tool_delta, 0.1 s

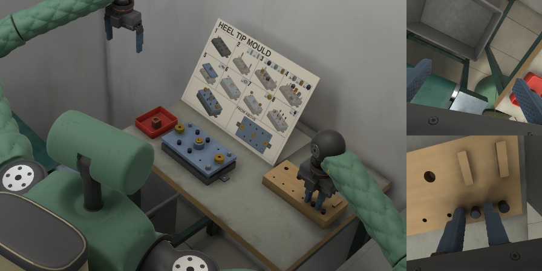R 377 1234 1138, 0 100 0, 69 0 -72, 26. L -193 1099 1682, 0 100 0, 84 0 -54, 110. Camera 1283, 4 66 75, 100 -6 0

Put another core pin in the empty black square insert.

R500500500500500501474
